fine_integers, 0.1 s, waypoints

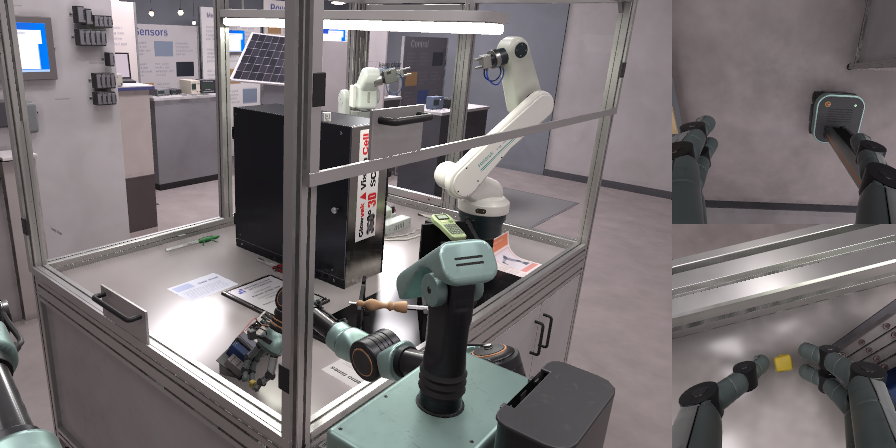R 712 -212 25, 10 49 -86, 98 -21 0, 28, tips 0 -23 146, 12 22 146, -12 22 146. L 323 498 381, 0 0 -100, 0 -100 0, 126, tips 0 75 145, 12 -74 147, -12 -74 147. Camera -284 634 896, 62 -72 -32, -75 -66 4
71220,-21189,2468,-21402,-17276,-5769,2775,0,-2290,14569,1151,2195,14621,-1151,2195,14621,32324,49785,38111,31409,0,-29,12610,0,7515,14544,1151,-7410,14652,-1152,-7410,14652

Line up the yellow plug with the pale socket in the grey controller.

71102,-21185,2589,-21406,-17274,-5772,2784,0,-2281,14497,1151,2219,14629,-1151,2219,14629,32338,49742,38195,31417,0,-15,12610,0,7515,14544,1151,-7410,14652,-1152,-7410,14652
